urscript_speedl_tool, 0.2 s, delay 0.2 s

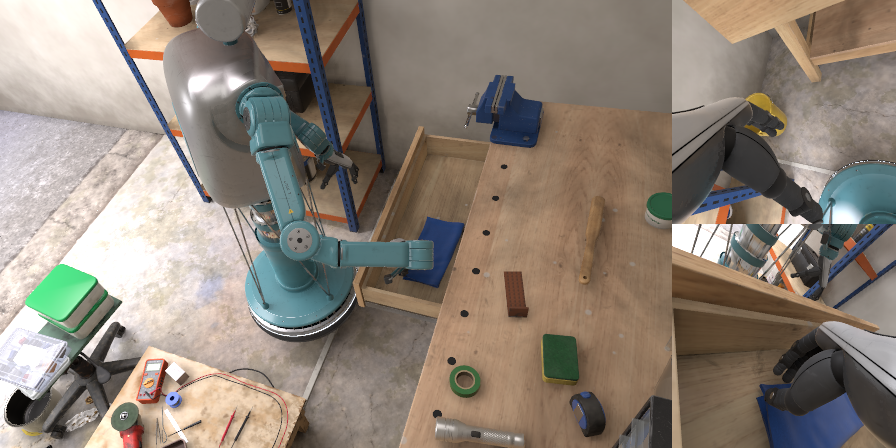R -29 1198 825, -1 100 4, -32 -4 95, 19, tips 15 30 124, 21 64 125, 4 64 125. L -209 1252 1231, -26 96 -11, -88 -28 -38, 96, tips 15 12 123, 21 -106 124, 4 -106 125. Camera 1960, -13 76 64, 98 17 0

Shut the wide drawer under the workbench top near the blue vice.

speedl(in_tool([0.005, 0.034, -0.084, 0.07, -0.01, 0.56]), a=5) # right
rq_move(204) # right
set_thumb([0.000, 0.000, 0.000]) # right
set_index([0.000, 0.000, 0.000]) # right
set_middle([0.000, 0.000, 0.000]) # right
speedl(in_tool([0.000, 0.000, 0.000, 0.00, 0.00, 0.00]), a=5) # left
rq_move(0) # left
set_thumb([0.000, 0.000, 0.000]) # left
set_index([0.000, 0.000, 0.000]) # left
set_middle([0.000, 0.000, 0.000]) # left
